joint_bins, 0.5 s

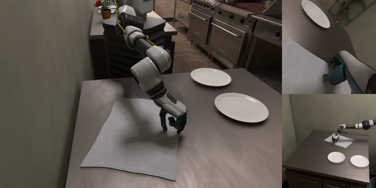R joints 51 37 31 49 -60 -63, 564 -579 20, 6 -15 -99, 94 35 0, 18, tips 15 24 125, 15 70 126, 6 44 74, -10 40 66, -21 39 60. Torso joints 431. Camera 766 -1051 487, -48 69 -54, 82 58 0

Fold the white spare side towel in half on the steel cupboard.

130 127 122 128 130 125 49 128 128 128 128 128 128 128 128 128 128 128 128 128 128 128 128
